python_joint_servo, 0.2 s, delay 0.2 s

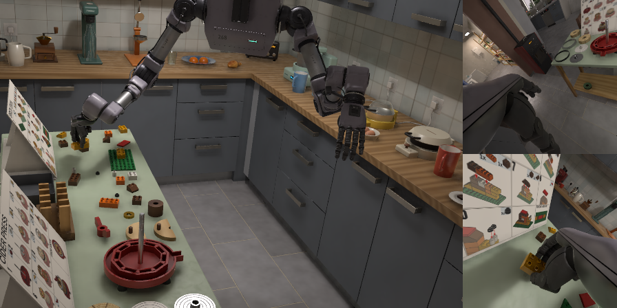R joints -3 28 80 -2 -100 123, 302 -571 905, 0 0 -100, -61 -79 0, 25, tips 14 27 124, 22 67 125, 5 67 125, -11 40 61, -27 38 56. L joints 31 27 97 27 -90 3, 593 424 1179, 0 0 -100, -100 0 0, 96, tips 15 12 123, 26 -105 124, 5 -106 125, -16 -106 122, -40 -102 103. Torso joints 794. Base. Camera 2024 287 1730, -91 -12 -40, -18 98 10
right.servo_j([-0.044, 0.495, 1.405, -0.033, -1.749, 2.155])
right.gripper.move(0.025)
right.move_thumb(0.014, 0.027, 0.124)
right.move_index(0.022, 0.067, 0.125)
right.move_middle(0.005, 0.067, 0.125)
right.move_ring(-0.011, 0.040, 0.061)
right.move_little(-0.027, 0.038, 0.056)
left.servo_j([0.534, 0.476, 1.692, 0.473, -1.567, 0.056])
left.gripper.move(0.096)
left.move_thumb(0.015, 0.012, 0.123)
left.move_index(0.026, -0.105, 0.124)
left.move_middle(0.005, -0.106, 0.125)
left.move_ring(-0.016, -0.106, 0.122)
left.move_little(-0.040, -0.102, 0.103)
torso.move(0.794)
base.move(0.000, 0.000, 0.000)

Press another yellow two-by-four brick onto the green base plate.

right.servo_j([-0.171, 0.398, 1.591, -0.208, -1.664, 1.955])
right.gripper.move(0.011)
right.move_thumb(0.020, 0.065, 0.107)
right.move_index(0.020, 0.046, 0.117)
right.move_middle(0.005, 0.047, 0.116)
right.move_ring(-0.011, 0.041, 0.056)
right.move_little(-0.027, 0.038, 0.053)
left.servo_j([0.534, 0.475, 1.692, 0.472, -1.567, 0.055])
